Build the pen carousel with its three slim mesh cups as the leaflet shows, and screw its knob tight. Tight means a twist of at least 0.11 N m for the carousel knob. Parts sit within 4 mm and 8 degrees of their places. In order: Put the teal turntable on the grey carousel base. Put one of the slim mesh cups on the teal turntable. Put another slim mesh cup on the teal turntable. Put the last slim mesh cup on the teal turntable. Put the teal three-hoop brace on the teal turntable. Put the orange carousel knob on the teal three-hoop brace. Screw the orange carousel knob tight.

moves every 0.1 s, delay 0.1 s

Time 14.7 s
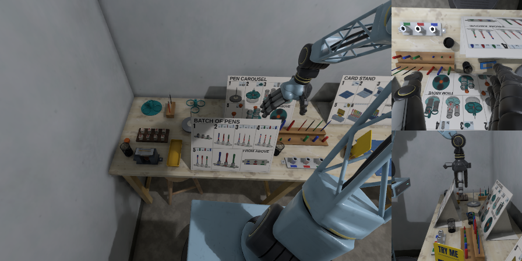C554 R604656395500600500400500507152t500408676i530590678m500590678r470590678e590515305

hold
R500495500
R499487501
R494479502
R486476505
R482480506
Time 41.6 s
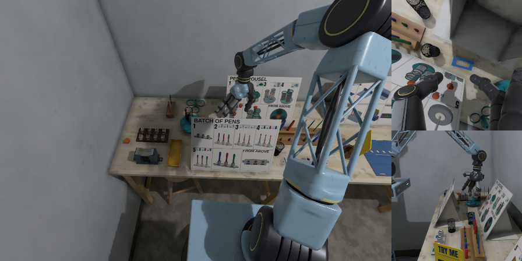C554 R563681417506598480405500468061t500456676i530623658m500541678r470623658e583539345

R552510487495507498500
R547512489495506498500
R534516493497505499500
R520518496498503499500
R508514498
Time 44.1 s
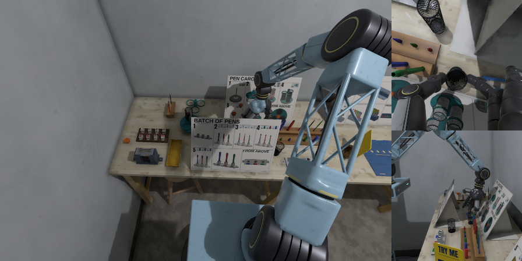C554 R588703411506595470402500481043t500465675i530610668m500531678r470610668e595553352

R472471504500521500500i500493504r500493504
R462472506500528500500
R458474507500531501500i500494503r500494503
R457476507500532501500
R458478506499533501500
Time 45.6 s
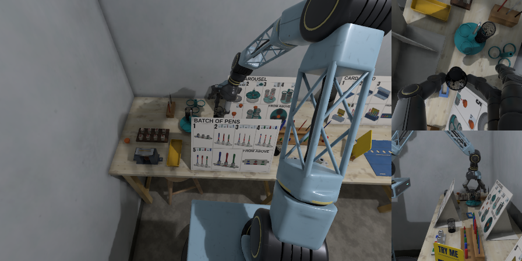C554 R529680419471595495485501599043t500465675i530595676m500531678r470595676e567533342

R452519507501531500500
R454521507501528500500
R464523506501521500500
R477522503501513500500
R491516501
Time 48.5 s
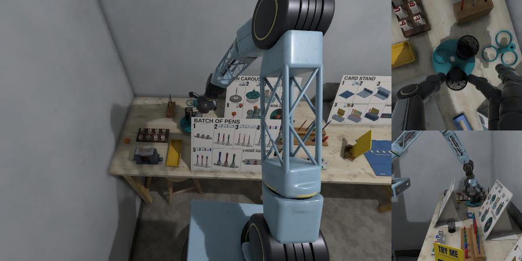C554 R503699422472595512541500591052t500461675i530597675m500536678r470597675e547539350

Ri500520488r500520488
R501498499i500516489m500502500r500516489
R502488499500502499500t500498500i500511491m500503500r500511491
R506477497499505499500i500508494r500508494
R516467493499510498500
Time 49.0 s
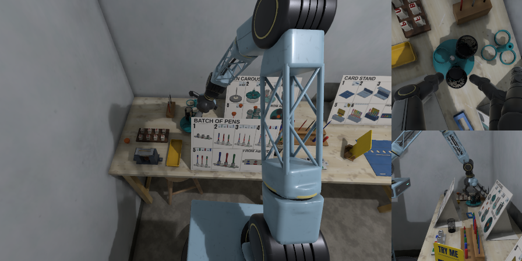C554 R505694422473595513544500590060t500458675i530622659m500541678r470622659e546536346

R526463488498516497500
R534463484498521497500i500501499r500501499
R536464483497523497500
R538465483496524496500
R538464484496525496500
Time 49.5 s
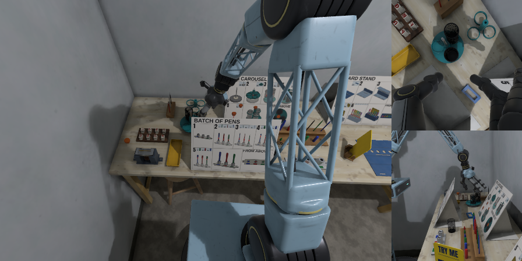C554 R522675414483597517573501568061t500457675i530624657m500541678r470624657e541521327

R538465483495527496500
R540466483495528497500
R540467482494529497500
R541468481494529497500
R542471481493530498500
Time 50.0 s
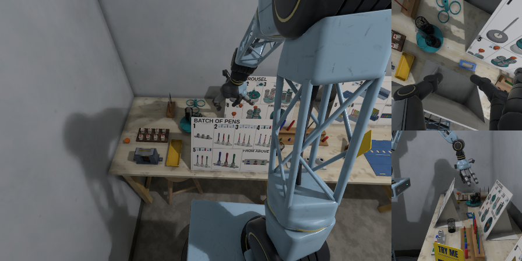C554 R540659406494599515596501528061t500457675i530625657m500541678r470624657e538513312

R545475481493530498500
R546477482493530499500
R547478482493531500500
R548481482493531500500
R548484482494530501500
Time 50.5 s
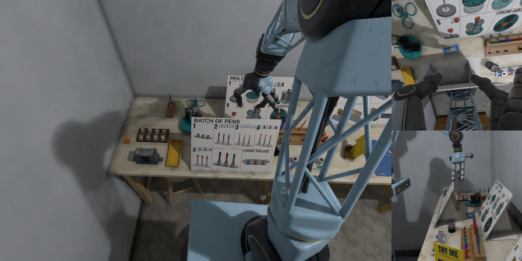C554 R566645395500600504595501468061t500457675i530625657m500541678r470625657e541508302

R548486480494530502500
R549488478494530503500
R551492478495529503500
R552495478495529503500
R551501478496528504500
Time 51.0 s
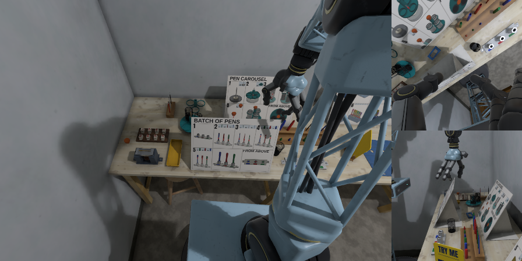C554 R592640384494600497564501423061t500457675i530625657m500541678r470624657e547508302

R548509480496526504500
R543521482497524504500
R535532486498523503500
R524543490498522503500
R513550494499520503500
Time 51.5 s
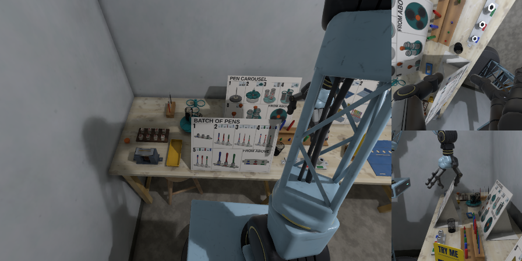C554 R611650376486599496528500404061t500457675i530625657m500541678r470625657e553512313

R506554498500515502500
R502554498500510501500
R500554499
R499553500
R499544501
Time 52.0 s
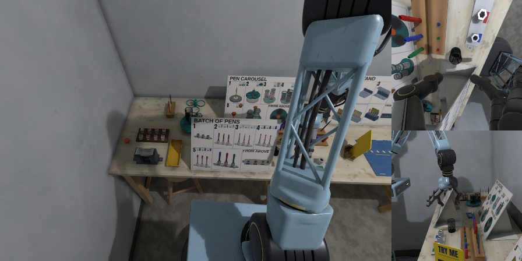C554 R614681375482598498509499400061t500457675i530625657m500541678r470625657e561527336

R499531501
R499518500
R500509500
hold
hold
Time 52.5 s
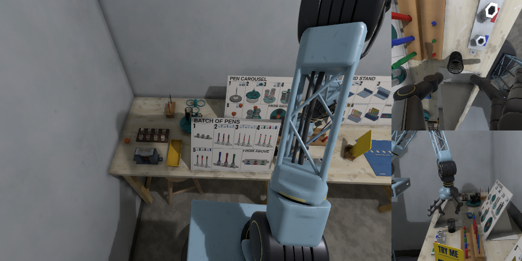C554 R613691375482598498509500400061t500457675i530625657m500541678r470625657e563532341

hold
hold
R499512501
R499524502
R501531502
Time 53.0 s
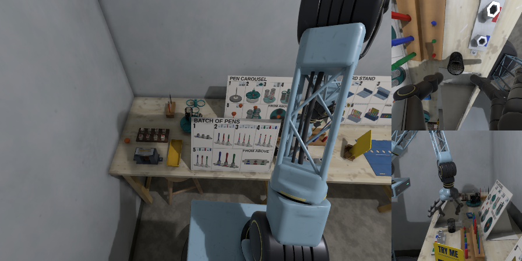C553 R613694376482598498509500400061t500457675i530625657m500541678r470625657e564532343

R501529500t500501500m500499500
R500520499t500505500m500495500
R499510500t500508500m500492500
R500503500t500511500m500489500
R500501499t500501500m500498500
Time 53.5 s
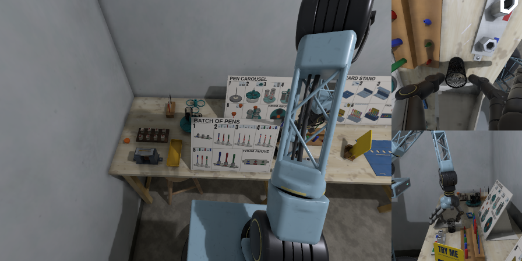C554 R613704376482598498509500400051t500462675i530625657m500536678r470625657e568540349

Rt500504500i500496503m500493499r500496503
R500500500t500506499i500493506m500489497r500493506
Ri500492506r500492506
Rt500509498i500492506m500489497r500492506
R500498500i500492506r500492506
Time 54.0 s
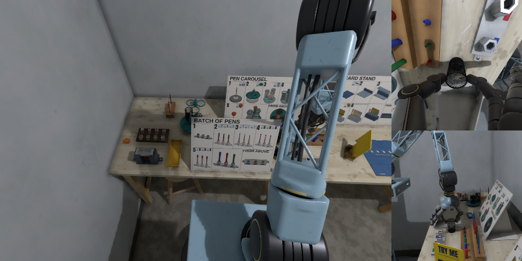C554 R613705376482598498509500400044t500464676i530617663m500532677r470617663e568540349

R500487500i500492505m500489498r500492505
R500474500i500492505r500492505
R500458500i500492505r500492505
R500448500i500492505r500492505
R500443500t500507499i500492505r500492505
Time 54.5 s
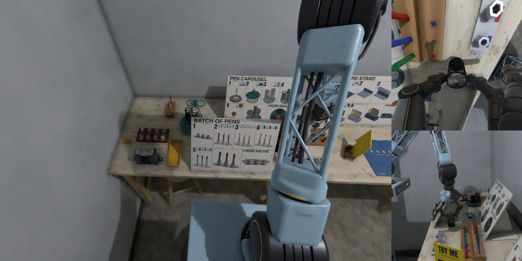C554 R613689376482598499509500400044t500465675i530604671m500532678r470604671e563530340

R500442499i500491504r500491504
R499442500500496501500
R499441500500491501500
R500441501499484500500
R499441501499477500500
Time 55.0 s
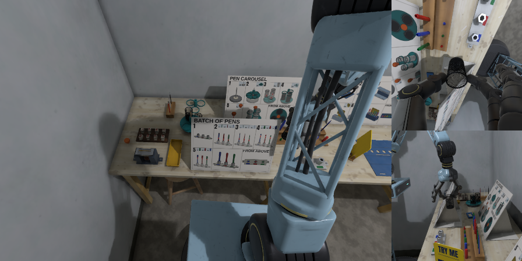C554 R613661376482598498517501402044t500465676i530595676m500532678r470595676e557519325

R498442502499473500500
R496443501499472500500
R489445504499470501500
R479449507499468501500
R466459512499467500500
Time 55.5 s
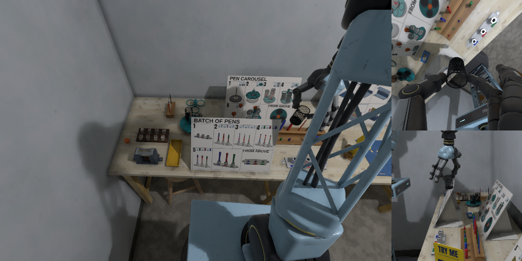C554 R610632377486598490562501422044t500465676i530595676m500532678r470595676e555510307

R455469515499466500500
R448480519499465500500
R446489521499464501500
R446494520499464501500
R447497518500465501500
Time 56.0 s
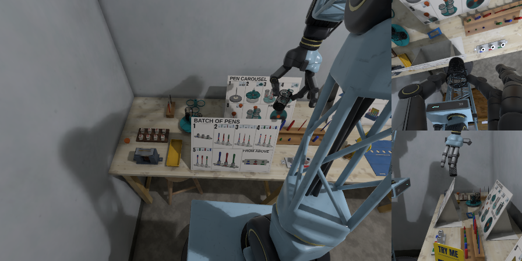C554 R586619385495598483596500474044t500465676i530595676m500532678r470595675e550506298

R446499517500465500500
R446501517500465500500
R445505517500465501500
R447508516500465501500
R448510516500465501500
